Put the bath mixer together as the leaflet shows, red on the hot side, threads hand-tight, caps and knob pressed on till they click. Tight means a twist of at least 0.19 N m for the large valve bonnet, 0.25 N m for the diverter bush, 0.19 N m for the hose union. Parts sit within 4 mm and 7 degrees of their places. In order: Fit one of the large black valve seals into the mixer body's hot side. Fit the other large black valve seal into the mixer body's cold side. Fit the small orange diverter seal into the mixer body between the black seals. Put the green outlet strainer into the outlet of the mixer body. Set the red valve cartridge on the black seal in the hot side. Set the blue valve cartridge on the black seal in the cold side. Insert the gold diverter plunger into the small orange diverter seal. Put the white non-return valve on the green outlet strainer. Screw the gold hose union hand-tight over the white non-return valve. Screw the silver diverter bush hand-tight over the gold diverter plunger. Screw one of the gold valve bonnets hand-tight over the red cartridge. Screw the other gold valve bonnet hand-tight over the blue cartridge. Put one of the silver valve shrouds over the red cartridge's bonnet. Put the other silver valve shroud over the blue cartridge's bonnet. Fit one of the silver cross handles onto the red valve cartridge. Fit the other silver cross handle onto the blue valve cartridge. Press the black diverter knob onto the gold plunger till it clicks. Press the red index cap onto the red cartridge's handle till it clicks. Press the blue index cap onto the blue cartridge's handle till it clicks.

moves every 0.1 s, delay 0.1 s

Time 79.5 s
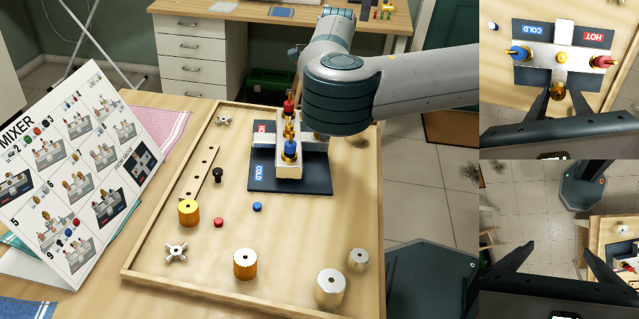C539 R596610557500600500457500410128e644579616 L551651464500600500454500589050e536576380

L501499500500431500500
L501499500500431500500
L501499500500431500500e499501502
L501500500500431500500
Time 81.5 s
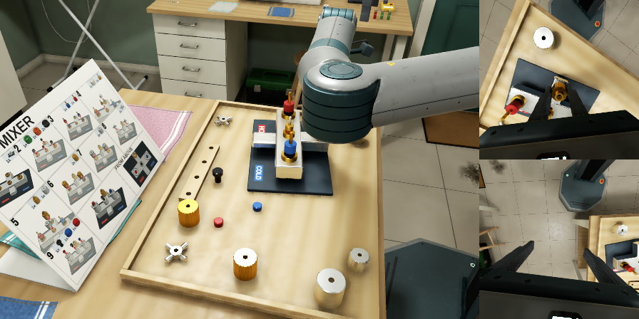C539 R596610557500600500457500410128e644580616 L551651463500600499525499403037e536579380

L499500502501570500500
L499500502501570500500
L499500502501570500500e499496502
L499500502501570500500
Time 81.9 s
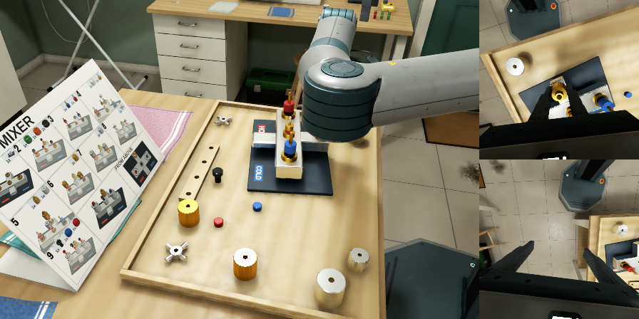C539 R596610557500600500457500410128e644580615 L551651463500600499444500417037e536578380

L499500502501570500500
L499500503501570500500
L499499503501570500500
L500499503501570500500e499498503
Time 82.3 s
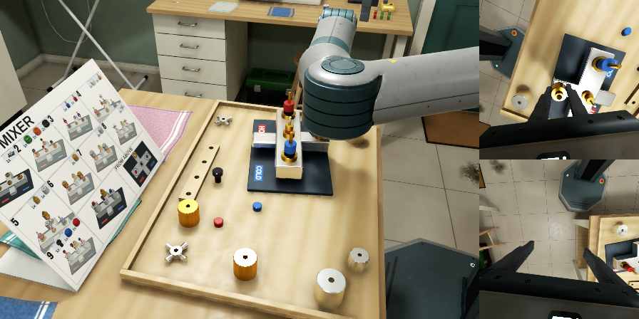C539 R596610557500600500457500410128e644580615 L551651463500600500401500488037e536577380

L500499504500569500500
L500499504500569500500
L500499503500570500500
L500500503501570500500e500499501
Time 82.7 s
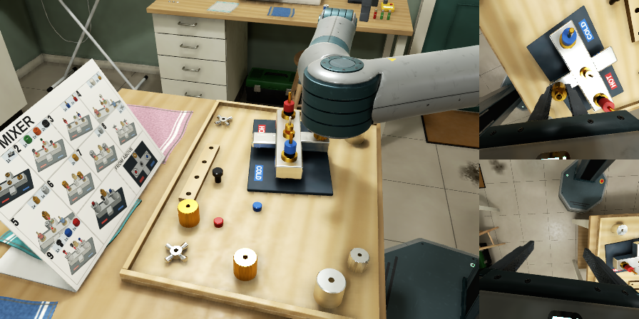C539 R596610557500600500457500410128e644580616 L551651463500600500432500574037e536577380

L501500503500570500500
L501500503500570500500
L501500502500570500500
L501500502500570500500e500498502
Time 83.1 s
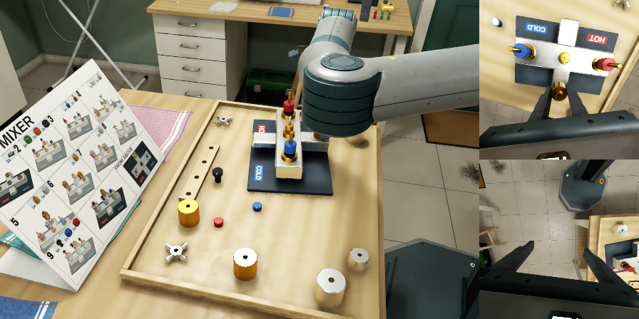C539 R596610557500600500457500410128e644580616 L551651463499600500510500599037e536576380

L501500502500570500500
L501500502500570500500
L501500501500570500500
L501500501500569500500e499498503
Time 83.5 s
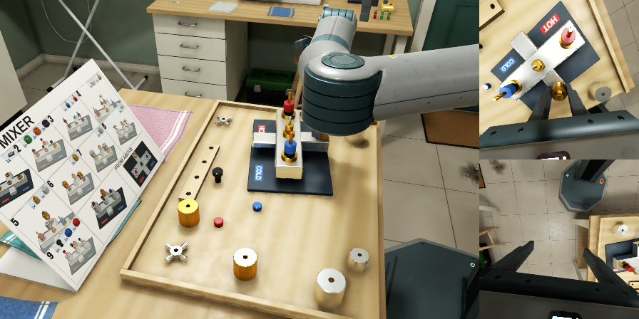C539 R596610557500600500457500410128e644580616 L551651463500600500581500558037e536576380

L501500501500541500500
L501500501500495500500
L501500501500456500514
L501499501500437500512e499502503
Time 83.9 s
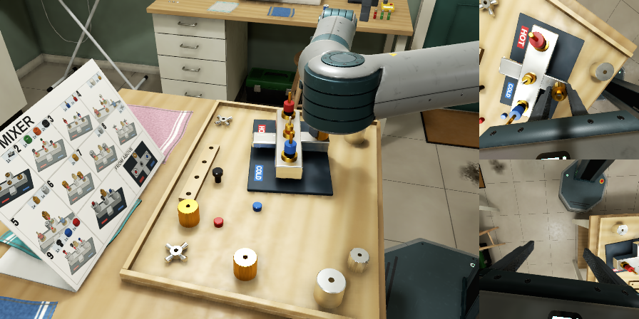C539 R596610557500600500457500410128e645579616 L551651463500600500583500556042e536576380

L501499500500432500500
L501498499500431500500
L501498499500431500500e499500501
L501498499500431500500
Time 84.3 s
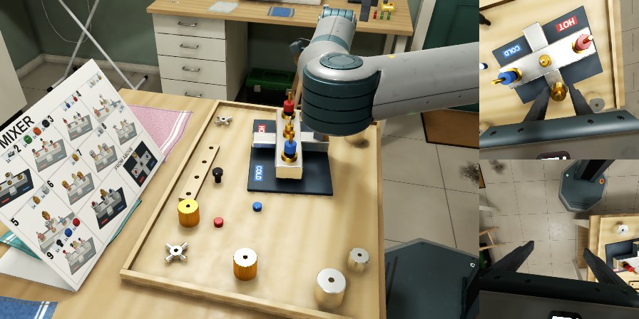C539 R596610557500600500457500410128e645579616 L551651463500600500503500600049e536576380

L501498500500431500500
L502499500500431500500e499502502
L502500500500431500500
L502500500500431500500
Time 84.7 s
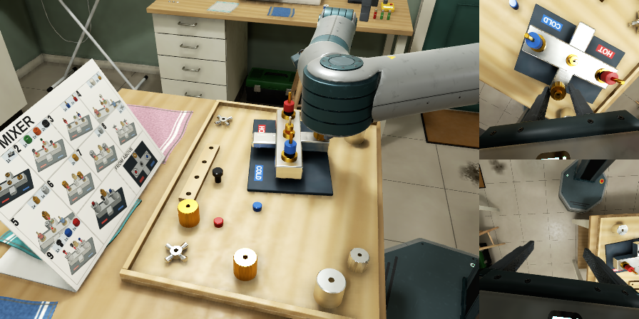C539 R596610557500600500457500410128e644579616 L551651464500600500435500576049e536576380

L501500500500431500500e499502502
L501500500500431500500
L500499500500431500500
L501499499500431500500e499500500
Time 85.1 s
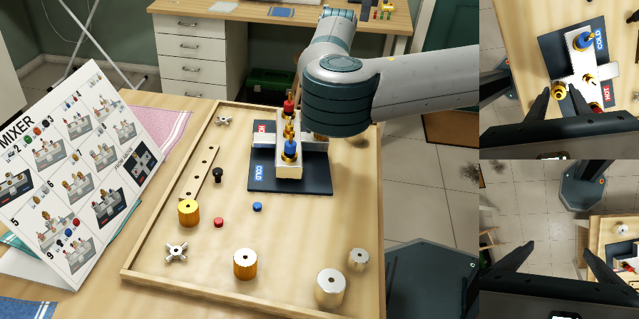C539 R596610557500600500457500410128e644580616 L551651464500600500400500501049e536577381

L501500499501431500500
L501499499501431500500
L501499500500431500500
L500499500500431500500
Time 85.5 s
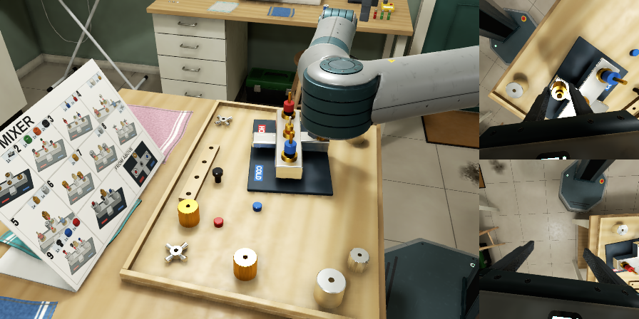C539 R596610557500600500457500410128e644580616 L551651463500600500441500419049e536578380

L500500500500431500500e499500501
L501499499500431500500
L502499499500431500500
L502498499501431500500
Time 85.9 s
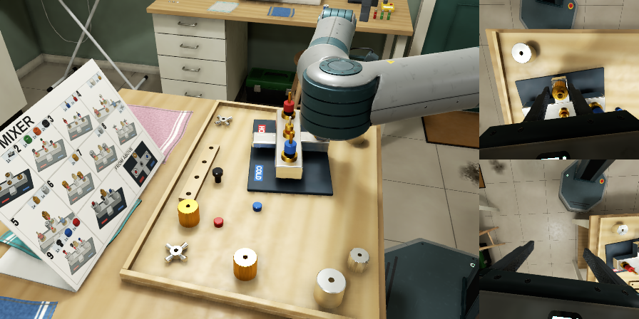C539 R596610557500600500457500410128e644580615 L551651463500600500521500402049e536578380

L501499500501431500500
L500499500500441500500
L500499500500464500500
L501500500500484500500
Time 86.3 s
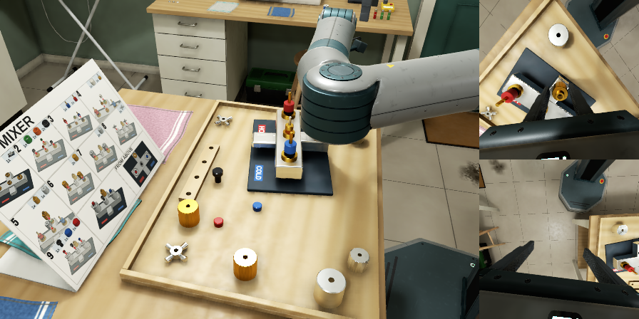C539 R596610557500600500457500410128e644580615 L551651463500600500573500432049e536580380

hold
hold
hold
L501499500500523500479e499495501
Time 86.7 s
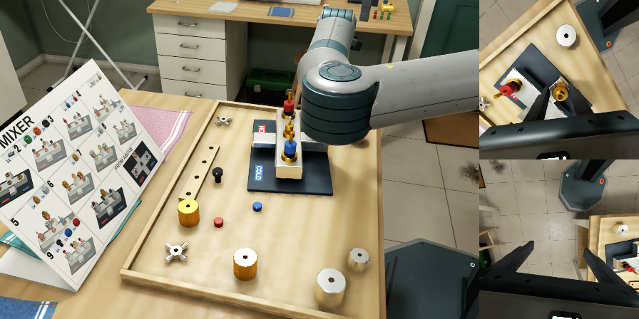C539 R596610557500600500457500410128e644580615 L551651463500600500575500434048e536580380

L501499500500545500500
L499499501501560501500
L499499501500564500500
L499499501500565500500e499497501
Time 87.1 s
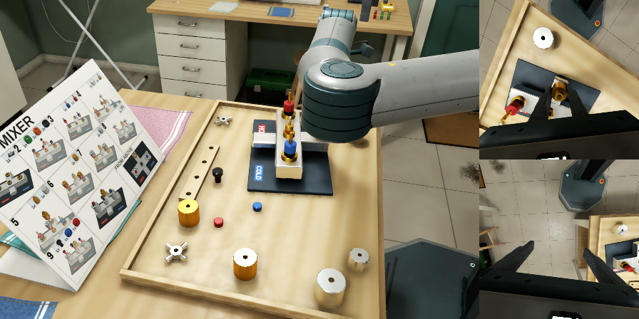C539 R596610557500600500457500410128e644580615 L551651463500600500524500403036e536579380

L499500502500566500500
L499500502501566500500
L499500502501566500500
L499500502501565500500e500497501
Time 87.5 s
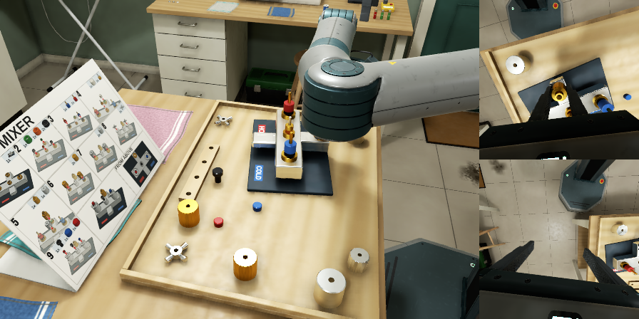C539 R596610557500600500457500410128e644580615 L551651463500600500447500415036e536578380

L500500502501565500500
L500499502501565500500
L500499502500564500500
L500499502500552500500
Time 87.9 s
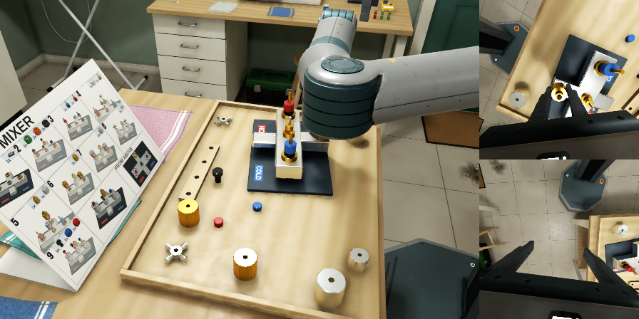C539 R596610557500600500457500410128e644580615 L551651463500600500403500477036e536577380

L500499502501539500500
L500499502501530500500
L500499502501527500500
L500499503500526500500e498498502
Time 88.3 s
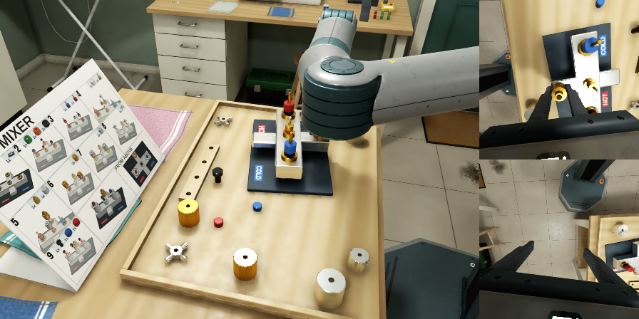C539 R596610557500600500457500410128e644580616 L551651463500600500403500524036e536577380

L501499503500526500500
L501499503500525500500
L500498503500525500500
L500499503500525500500
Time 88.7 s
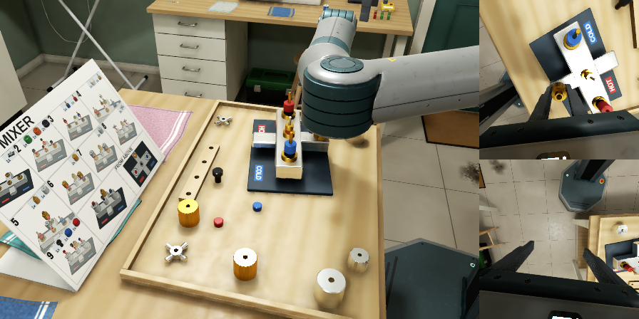C539 R596610557500600500457500410128e644580616 L551651463500600500412500548036e536577380

L501499503500526500500
L501499503500526500500
L501498503500526500500
L501498503500525500500e500498502
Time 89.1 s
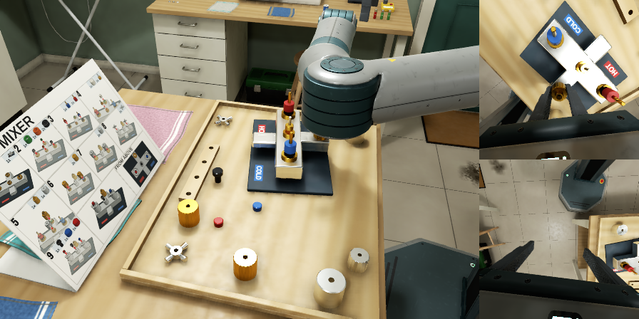C539 R596610557500600500457500410128e644580616 L551651463500600500432500573036e536577380

L502498503500525500500
L502498503500525500500
L502498503500526500500
L502498502500526500500
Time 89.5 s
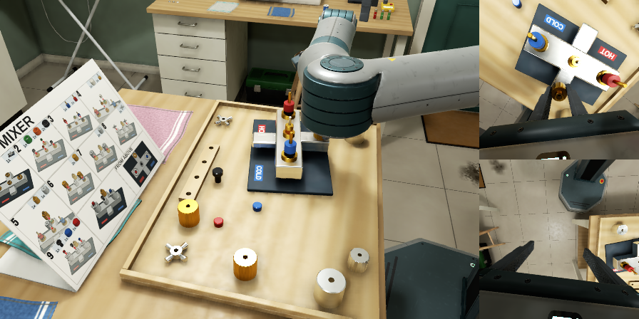C539 R596610557500600500457500410128e644580615 L551651463500600500456500590036e536577380

L502498502500526500500
L502498502500526500500e499498502
L502499502500526500500
L502499502500526500500
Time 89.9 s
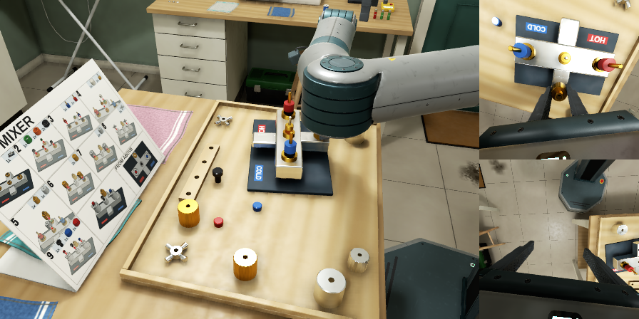C539 R596610557500600500457500410128e644579616 L551651463500600500486500599036e536576380

L502499502500525500500
L502499502500521500500
L501499500500493500500
hold
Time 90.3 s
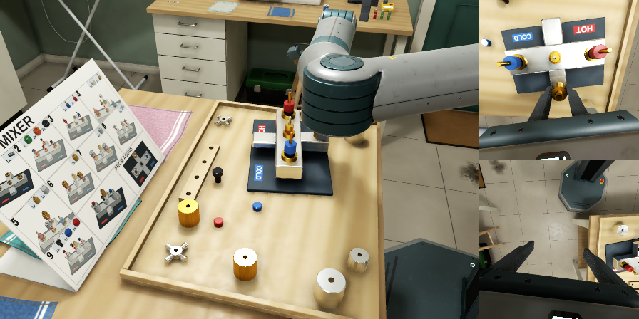C539 R596610557500600500457500410128e644579616 L551651463500600500504500600037e536576380

hold
L502499500500497500500
hold
L502499501500499500518
hold
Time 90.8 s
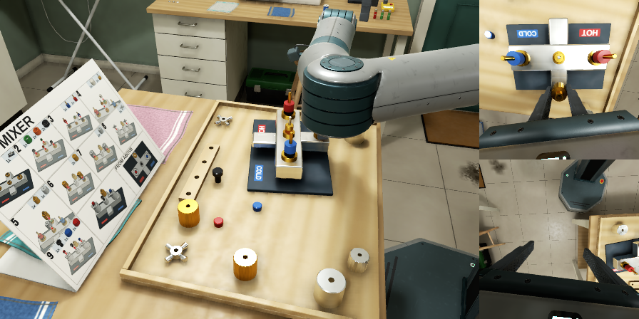C539 R596610557500600500457500410128e644579616 L551651463499600500495500600036e536577380

L501499500
hold
L501492499
L502477500
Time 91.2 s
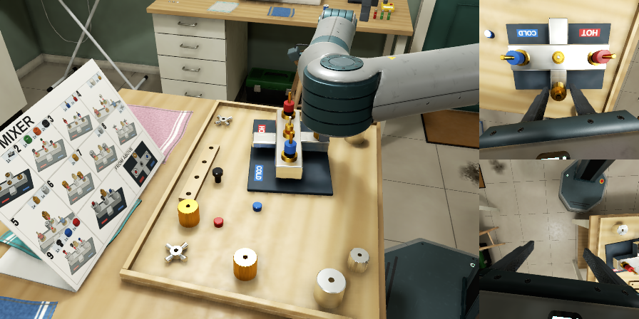C539 R596610557500600500457500410128e644579616 L551651463500600500495500600054e536576380

L502461500
L501451498500499500500e502471498
L500453486500493500500
L497464468500480500500
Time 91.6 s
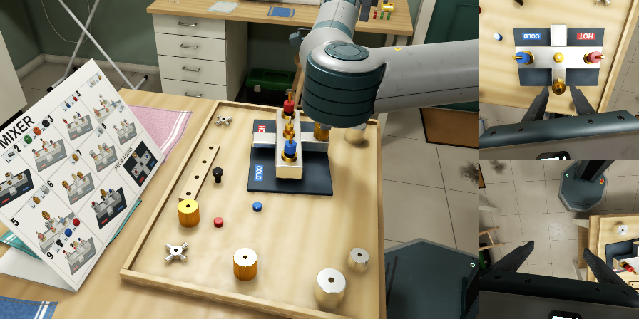C539 R596610557500600500457500410128e644579616 L551636462499600500492500600054e537568378

L496479448500468500500
L495494434500460500500
L497503428500456500500
L499507427500454500500
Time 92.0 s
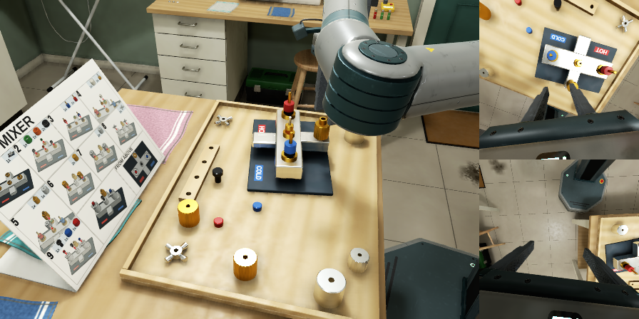C539 R596610557500600500457500410128e644579616 L549631445499600500456499590054e547567356

L502509428500454499500
L504512428500454499500
L506517428500454500500
L509521429499454500500
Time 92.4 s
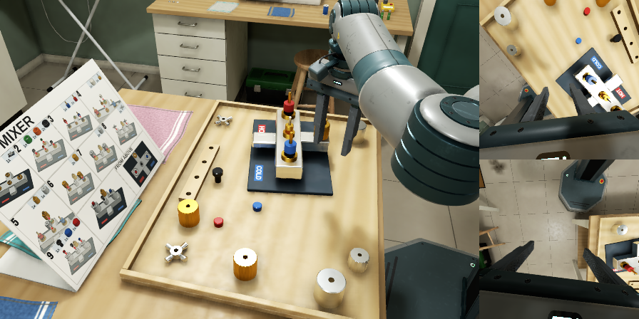C539 R596610557500600500457500410128e644580616 L548635419500600501415499552054e566573332

L510524430499454500500
L510526432499454500500
L511529435499455500500
Re499501499 L512533439500455500500e562508471
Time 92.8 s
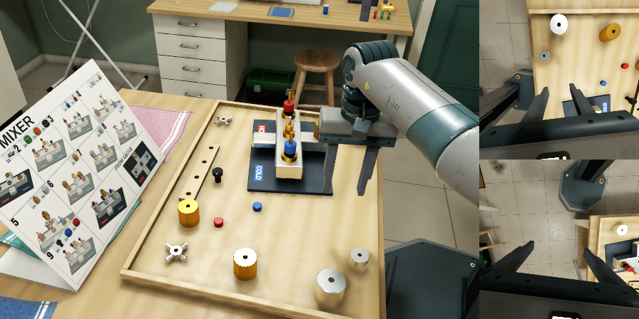C539 R596610557500600500457500410128e644580616 L551644394499600501400499497054e590577315

L512535449500460500500
L510534464500470500500
L508527480499482500500
L504515492499491500500
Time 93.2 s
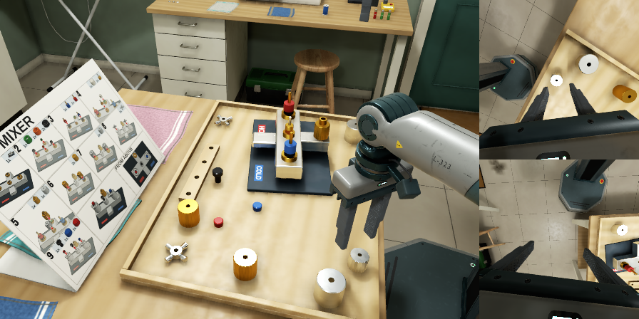C539 R596610556500600500457500410128e644580616 L555658377500600501412500452054e605578309

hold
hold
hold
L502499500
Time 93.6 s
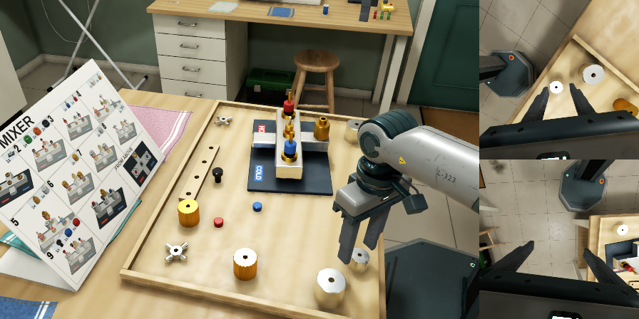C539 R596610557500600500457500410128e644580616 L555660376500600500414500449054e605578309

hold
hold
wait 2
L505510500
L507520500
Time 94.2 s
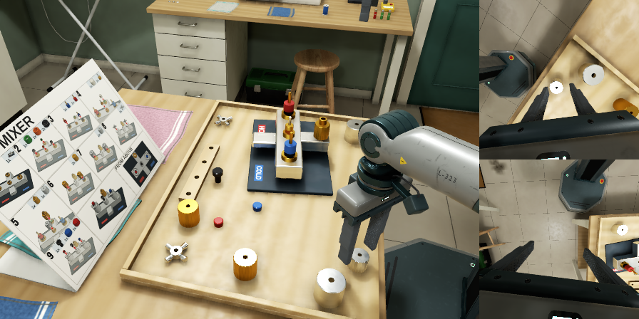C539 R596610557500600500457500410128e644580616 L555660376500600500414500450054e605578309

L507523501
L504519502
L503511501
L502505501
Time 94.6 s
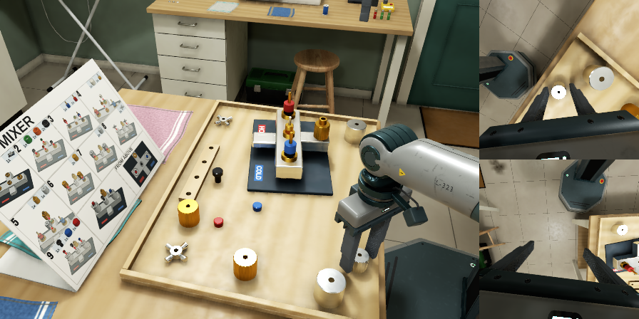C539 R596610557500600500457500410128e644580616 L557668376500600500414500450054e604578309

hold
hold
hold
L501499500500500500474
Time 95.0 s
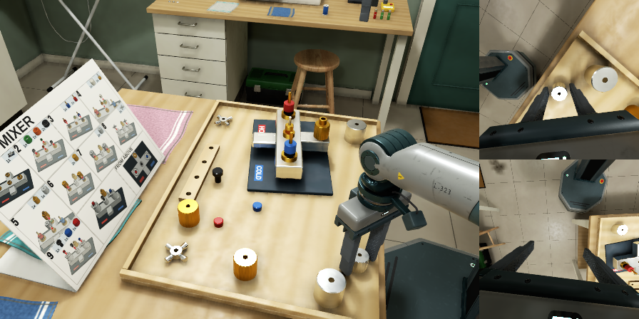C539 R596610557500600500457500410128e644580616 L557668376500600500414500450054e604578309

hold
hold
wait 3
Re500501499 L501483506500494500500e498504501
L500467514500487500500
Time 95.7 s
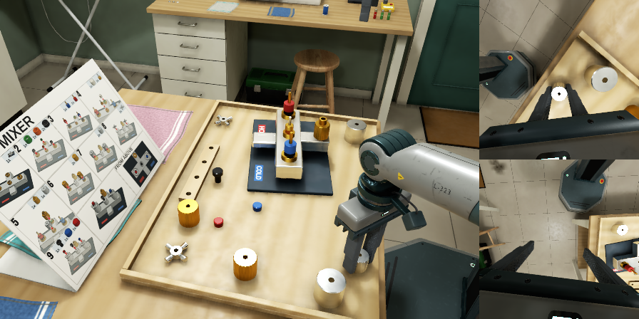C539 R596610557500600500457500410128e644580616 L557668376500600500414500449036e604578309

L494453531500474501500
L490450546500464500500
L484453558500457500500
L481459563500454499500
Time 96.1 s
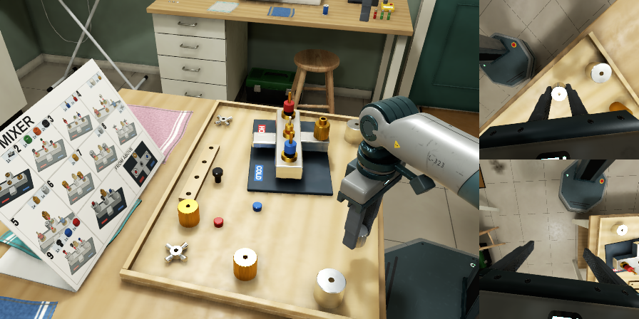C539 R596610557500600500457500410128e644580615 L553651390499600500441499420036e591578314

L481464565501453499500e428486545
L481466566501453500500e431482550
L481468567501453500500e435478554
L481470568501453501500e439480559
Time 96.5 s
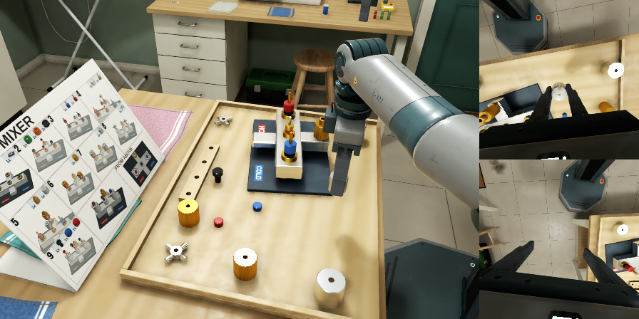C539 R596610557500600500457500410128e644580616 L546639414500600500494500400036e567572331

L480471570501453500500e444480562
L479474572501454500500e448480568
L479479573501454500500e454480569
L479485573501453501500
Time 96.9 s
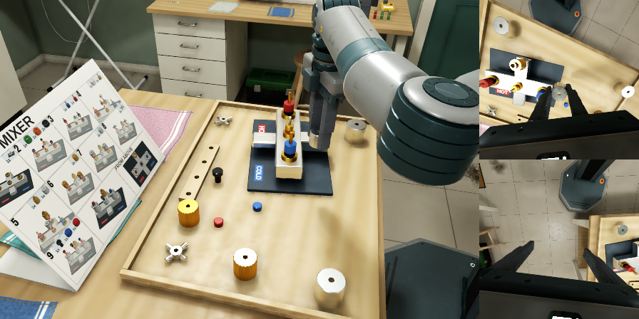C539 R596610557500600500457500410128e644579616 L540631436500600500542500409036e548565355

L480493571501454501500
L482502566501458501500
L487518549501469501500
L493533530501481501500
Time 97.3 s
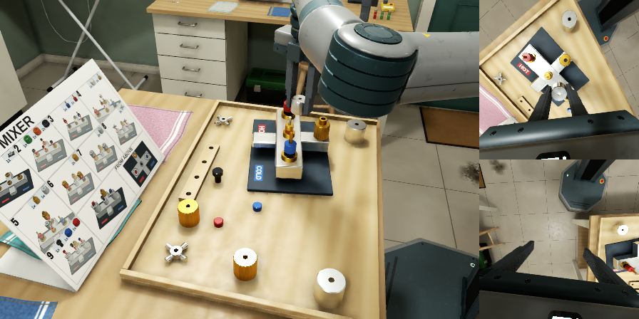C539 R596610557500600500457500410128e644579616 L533629460500600499583499444036e538562378

L498541511
L499539501
L500526497
hold
